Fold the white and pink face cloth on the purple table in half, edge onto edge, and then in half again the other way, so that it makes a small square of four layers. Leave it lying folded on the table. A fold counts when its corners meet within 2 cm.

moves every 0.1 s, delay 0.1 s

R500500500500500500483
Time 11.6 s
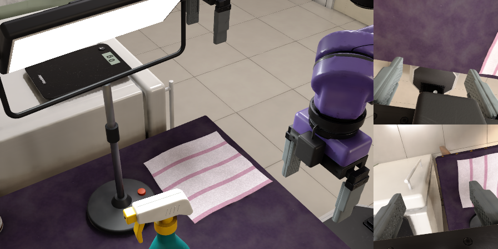C540 R513618469500600500554500416094e549595538 L550628363500600500446500584094e629547371

R499502498500495500500 L501500499500505501500
R498506496500487500466 L502500497501512503500
R496511493500480500500 L503500494501520505500
R494516490500475500483 L504500492502524506500
R492519487500474500500 L505500490501525506500
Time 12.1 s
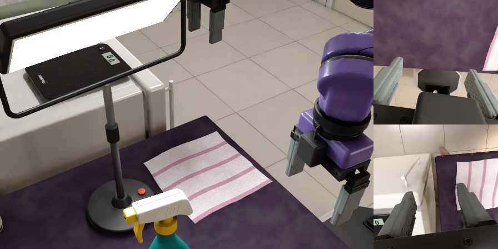C540 R512620468500600500567500426043e548596537 L551629361496600501461497592094e632546368

R492522484500473500483 L506500489501525506500
R492524483500474500500 L507500488501525506500
R492524482500474500500 L507500488502526506500
R493524481500474500500 L507499488502526507500
R493524481500473500500 L508500488502526507500
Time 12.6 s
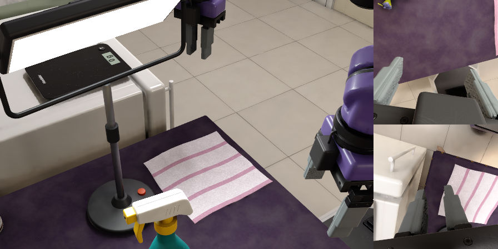C540 R509630461501600500589500454026e546598533 L553629357489599506495493600094e638546359

R494524480499473501500 L508500488501526507500
R495524480499473501500 L508500489501525506500
R496524480499474500500 L508500488501525506500
R496524480500474500500 L507500489502525506500
R496524479500474500500 L508500488502526506500
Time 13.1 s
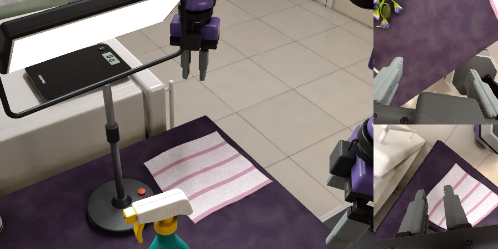C540 R507639454500600500599500489026e543600528 L556628352483598513530493595094e645549349

R497523478500473501500 L508500488501526506500
R497523478500473501500 L508500488501526506500e516517475
R498522478500473501500 L508500489501525506500
R498522479500474500500 L508500489502525506500
R499520480500474500500 L508500489502525506500
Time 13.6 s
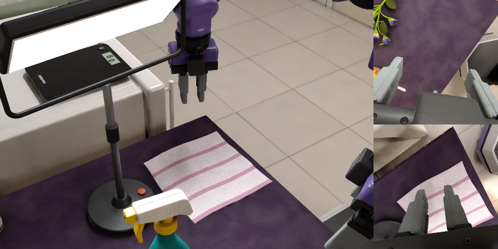C540 R506648445500600501597500525026e540602521 L559628348481596521562495579094e651555340

R499517483499474500500 L507500491502525507500
R500514486499474500500 L505500494501526507500
R499509491499479500500e498504493 L504500496501521505500
R499505495500486500500e499503496
Re500502499
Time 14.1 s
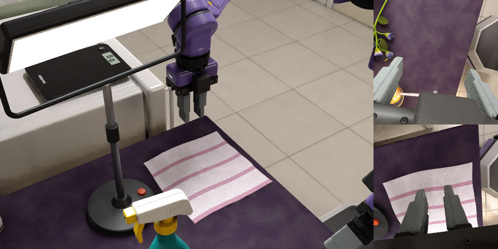C540 R505653440500600500584500554026e539603517 L561629345481594528583500556094e654561334

hold
hold
hold
R497511497499500500500
R493523494498500499500
R484536487
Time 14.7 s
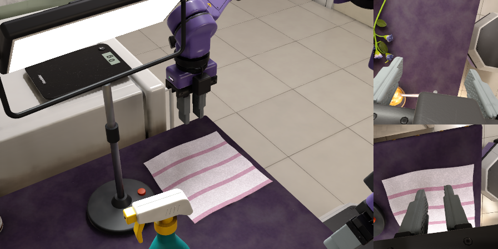C540 R505654440500600500583500556026e539604516 L561629345482594529583500555094e654561334

R474541480497500498500
R464539472
R458534468497500499500
R458524467497500499500
R461516470497500499500
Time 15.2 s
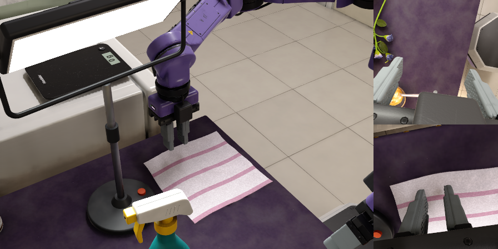C540 R493669430503600497583499556026e536610501 L561629345482594529583500555094e654561334

R473511479
R485510488
R494510496
R498508499
R499505500
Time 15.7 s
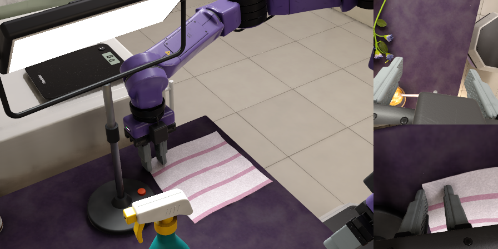C540 R485674424505600495583499556026e537612491 L561629345482594529583500555094e654561334

hold
hold
hold
R500503500499500500490
R501503501499500500490 L499500500
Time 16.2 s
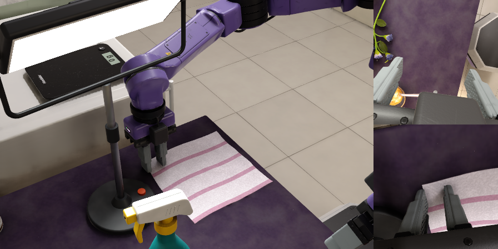C540 R485674424504600495583500556016e537612491 L562628345481594529583500555094e654561334

R502503502500500500492
R502503502500500500492
R502503502500500500495
R503503502
hold
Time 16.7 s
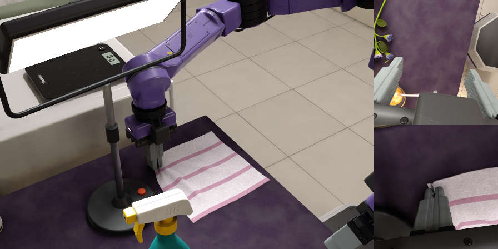C540 R486674424503600494583501556002e537612492 L562628345481594529583500555094e654561334

hold
R501502501
R501500501
R502494502498500502500
R503487502496500506500
R506477505492500512500e502501541
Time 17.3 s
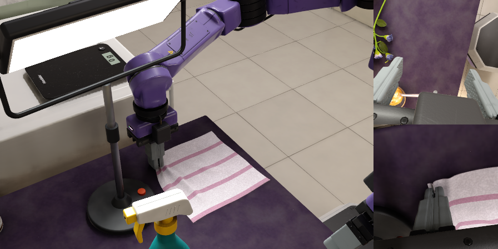C540 R486673425501600493583503556002e536612495 L561629345482594529583499555094e654561334

R512469509489500516500
R522465515488500518500
R531465521488500518500
R541473526491500514500
R547481530494500509500
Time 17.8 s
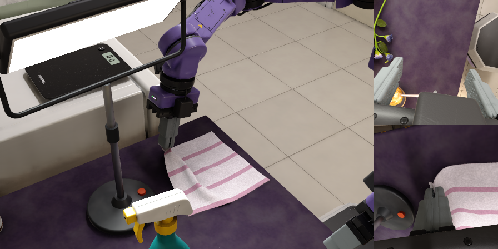C540 R493662429481596479580527553002e539612514 L561628345482594529583499555094e654561334

R549493530498500502500
R544502529501500497500
R532506521503500495500
hold
hold
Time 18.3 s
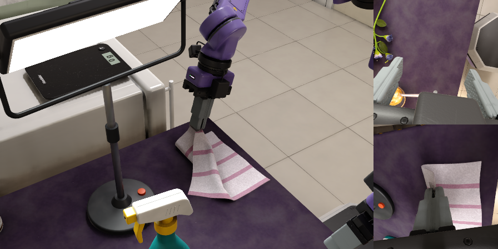C540 R510660440479595478579530553002e546609533 L561628345482594529583500555094e654561334

hold
hold
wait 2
R504508506503500495500
R508516511506500490500
R512524514509500486500
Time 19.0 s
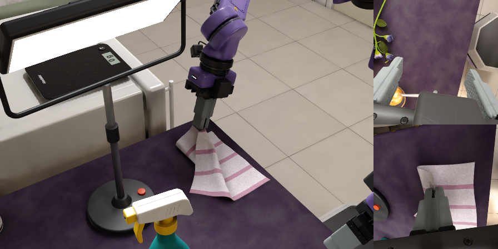C540 R511661441481596479580527553002e546609533 L561628345482594529583500555094e654561334

R513527513510500484500
R510527509510500485500
R507525505509500486520e493510484
R504517502507500490500
R502510501
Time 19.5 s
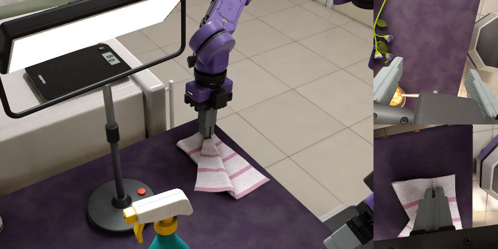C540 R514671445501600492583504555019e544612527 L561628345482594529583500555094e654561334

hold
R501501501
R505498504
R511497507
R516497511
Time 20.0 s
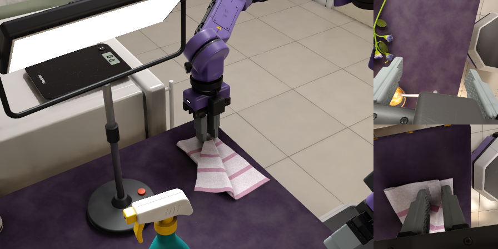C540 R515672446504600494583500555022e544612527 L561628345482594529583500555094e654561334

R519499512
R518502512
R516505510
R512507508
R508507505
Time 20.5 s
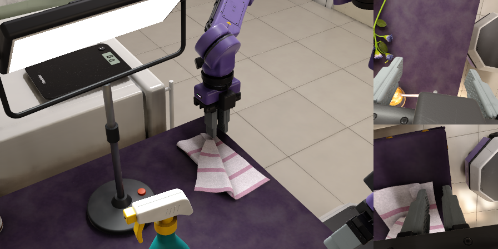C540 R522673450504600494583500555022e547611533 L561628345482594529583500555094e654561334

R504505503
hold
hold
hold
R501485495500508500500
R501470488501516500500
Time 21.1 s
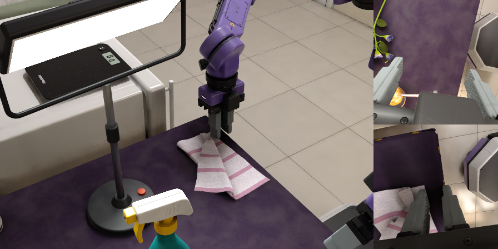C540 R523674451504600494583500555022e547611534 L561628345482594529583500555094e654561334

R501460472502523500500
R503461458502525500500
R503469444502526500500
R504478437502526501503e478505440
R504487433502526501500
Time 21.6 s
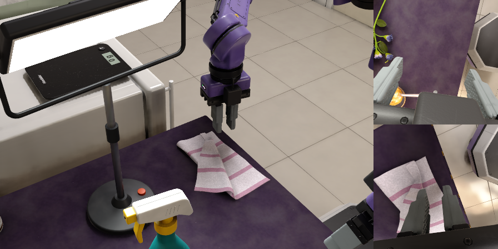C540 R524661438502600496596499528022e540610520 L561628345482594529583500555094e654561334

R505494432502527501500
R505499434502527500500
R505502439502527500500
R504503448502526500500
R503503458502525501500
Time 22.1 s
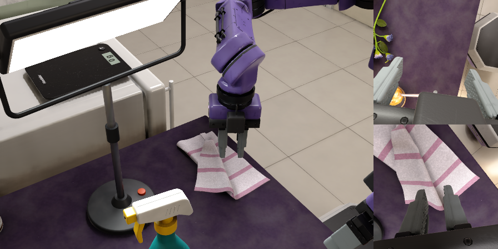C540 R526659413501600499600499492025e537612494 L561629345482594529583500555094e654561334

R502502473501518501500
hold
R500501495
hold
hold
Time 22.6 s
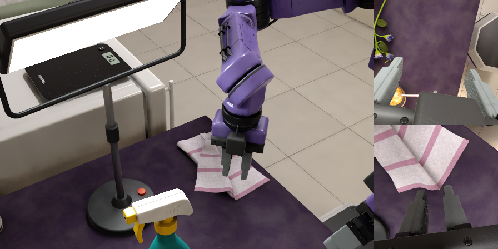C540 R527660404500600500596500473025e537613487 L561628345482594529583500555094e654561334

hold
R496510502
R490520504500499500500
R479530509500498500500
R468533513500497500500
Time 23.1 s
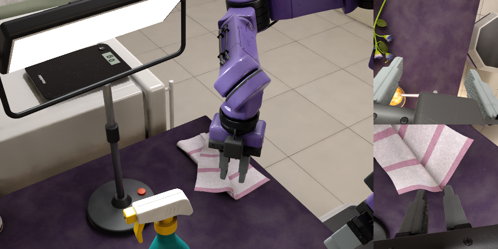C540 R524664404500600500597500474025e538615487 L562628345482594529583500555094e654561334

R462528516500497500500
R462520516500497500500
R472514511
R484511506
R494510502
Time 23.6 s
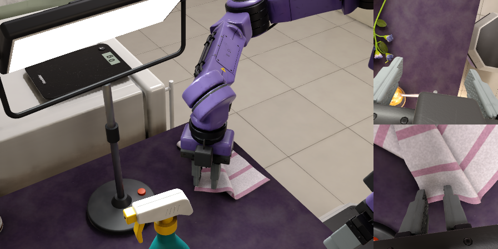C540 R512673409501600500597499477025e538617489 L561628345482594529583500555094e654561334

R499508501
hold
hold
R500503500
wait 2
R501503500500500500490
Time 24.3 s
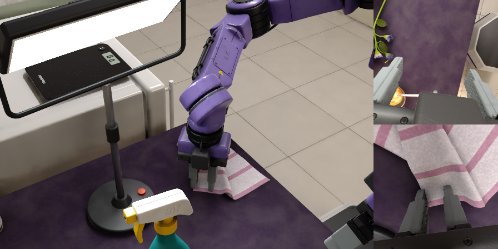C540 R511674409500600500597500477025e538618489 L562628345481594529583500555094e654561334

R501503500500500500490
R502503500500500500491
R503503500500500500492
R504503499500500500494
R504503499
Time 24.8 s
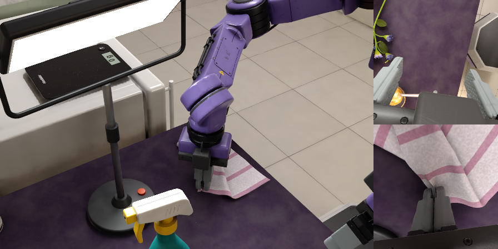C540 R512674409500600500597500477003e538618489 L562628345482594529583500555094e654561334

hold
hold
R503502500
R503501500
R503496500501497501500
R503491500501493502500
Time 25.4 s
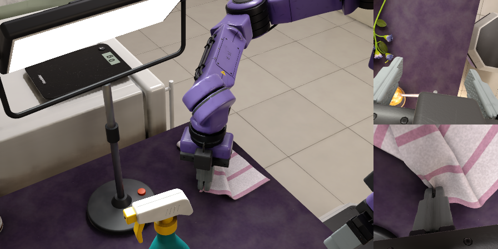C540 R512674409500600500597500478003e538618489 L561628345482594529583500555094e654561334

R505484501501487504500
R509478501501483505500
R514477502500480506500
R518478502500480505500
R522482503500480505500
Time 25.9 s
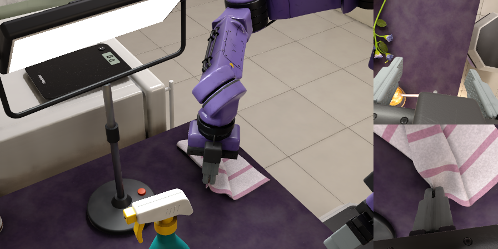C540 R515668409494600500600506496003e537614492 L561628345482594529583500555094e654561334

R526485503500479503500
R529490503500479502500
R530494503500479501500
R530499503501479500500
R528503503501480499500
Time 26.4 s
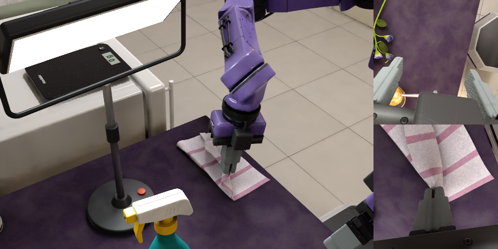C540 R526663411490599497597511524003e536611496 L561628345482594529583500555094e654561334

R521504503501486498500
hold
R505501501500497499500
hold
hold
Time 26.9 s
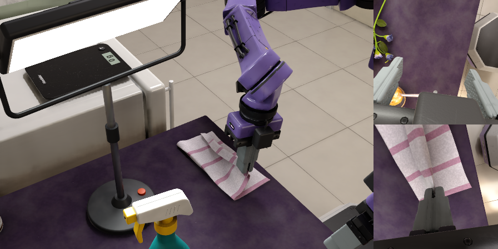C540 R532664412492600497592509539003e536611497 L561628345482594529583500555094e654561334

hold
hold
R507505500501493498500
R514511501502487497500
R518517502502481496500
R516520502503481495500e502511499
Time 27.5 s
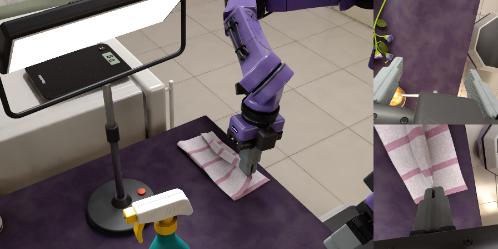C540 R535666412494600497587506548003e537612497 L561628345482594529583500555094e654561334

R511520502503486495500e502511497
R506518501503492496519
R503512500502497497500
R502507500
hold
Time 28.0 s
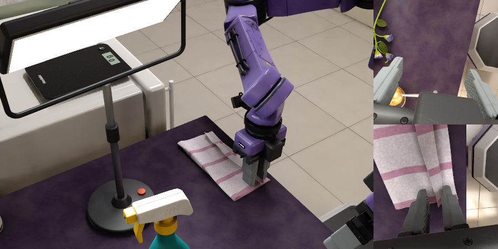C540 R538673412500600500581500559022e537615496 L561629345482594529583500555094e654561334

R501500501
R505498504
R510496507
R516497511
R518499513
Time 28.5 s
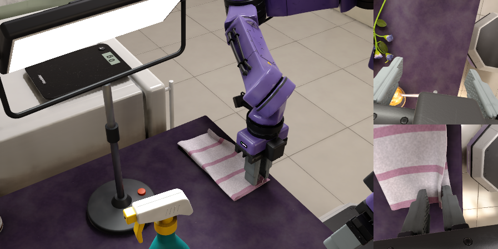C540 R540672414500600500581500559022e537615498 L561629345482594529583500555094e654561334

R518502513
R515505511
R511507508
R507508505
hold
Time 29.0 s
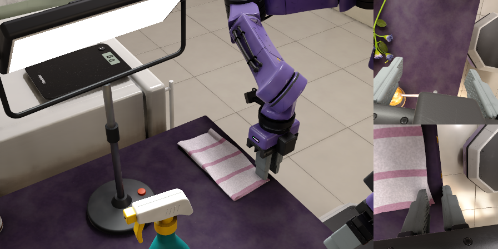C540 R546674418500600500581500559022e538616501 L561628345482594529583500555094e654561334

R502503501
hold
hold
R500491500500492500500
R498479498500484499500
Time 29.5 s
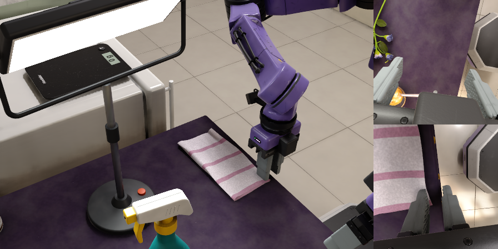C540 R546674418500600500580500560022e538616502 L561629345482594529583500555094e654561334

R494468494500477500500
R488463489500474500540
R482466483500474500540
R477472477500474500534
R474481475500474500500
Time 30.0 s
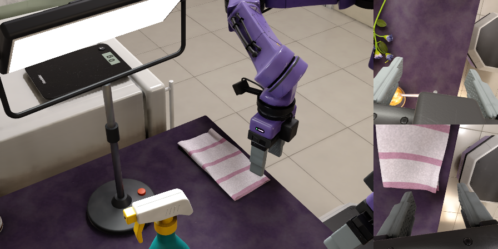C540 R542662413500600500557500582068e536608497 L562628345482594529583500555094e654561334

R476489477500472500500
R483495484500463500500
R490498491500453500500
R496499496500444500500
R499499499500440500500
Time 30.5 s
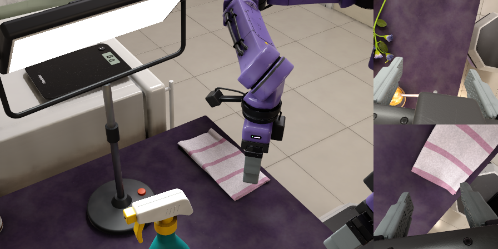C540 R535659407500600500508500600070e536602491 L561628345482594529583500555094e654561334

R500499500499439500500
R500500500499442500500e500492501
R500500500499457500500
hold
hold
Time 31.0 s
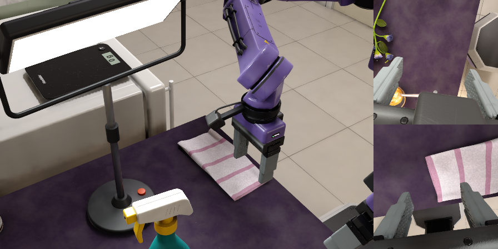C540 R535659407500600500443500582070e536599491 L561629345482594529583500555094e654561334

hold
hold
hold
R500513501502500501460
R500526502503500502500
R500537503504500503500
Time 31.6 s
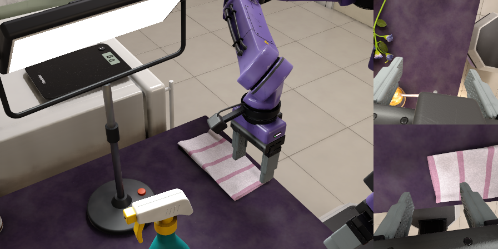C540 R535662407500600501441499581037e536600491 L561628345482594529583500555094e654561334

R500539503503500503500
R500533503
R500524502501500501500
R500515501
R500510501
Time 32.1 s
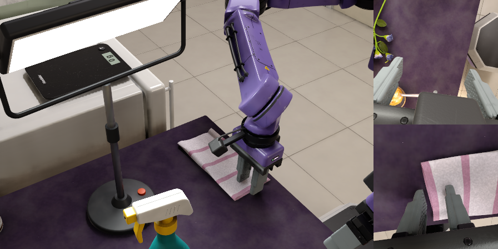C540 R535674408497600504441495581030e536605489 L561628345482594529583500555094e654561334

hold
R500503500
hold
hold
R499503501500500500490
R498503502500500500480
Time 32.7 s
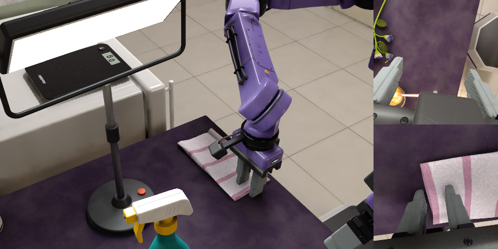C540 R535674408497600504441495581026e536605489 L562628345481594529583500555094e654561334

R497503504
R498503504500500500495
R497503505500500500495
R497503505
hold
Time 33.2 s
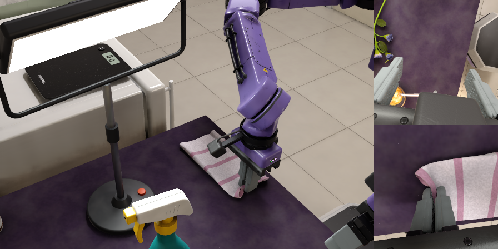C540 R534674409497600504441495581007e536605490 L562628345481594529583500555094e654561334

hold
hold
R499501502500500499500
R499495502496500496500
R497487504491499493500
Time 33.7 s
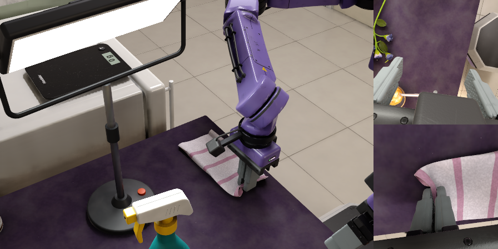C540 R534674410498600503441496581007e536605491 L562628345481594529583500555094e654561334

R495477508487499491500
R491469513485498490500
R485465523486498489500
R478466532487497490500
R471472541490497492500e509499548
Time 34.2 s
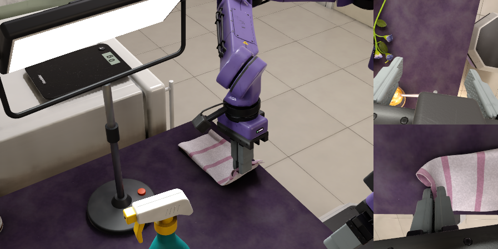C540 R530663416511598486440518578007e536604507 L562628345482594529583500555094e654561334

R467480547493497495500e511497546
R467492548498497498500e511498538
R470501545502497501500
R479504532
hold
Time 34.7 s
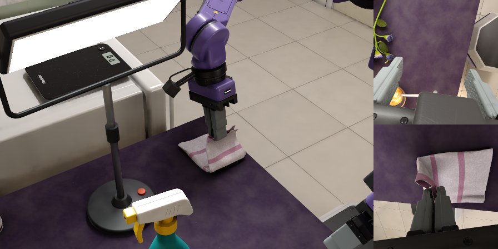C540 R518660433514597482438523575007e540603521 L561628345482594529583500555094e654561334

R495501507
hold
hold
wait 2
R500501501501500501500
R494507508503499503500
